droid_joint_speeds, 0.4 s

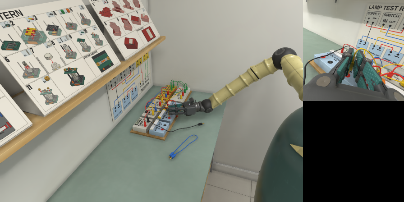R joints 107 47 38 101 79 -42 12, 835 -151 918, 54 84 0, 84 -54 0, 11. Torso joints 599. Base. Camera 14 616 1647, 69 -52 -51, -63 -77 -6

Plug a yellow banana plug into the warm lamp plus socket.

[-0.01, 0.00, 0.00, 0.00, 0.00, 0.00, -0.01, 1.00, 0.000, 0.000, 0.000, 0.000]
